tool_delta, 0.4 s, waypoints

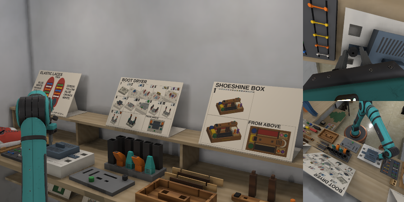R -577 594 1766, -1 100 0, 99 1 -16, 36. Camera 1461, 0 19 98, 100 0 0

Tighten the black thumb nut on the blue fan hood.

R501499499500500501494
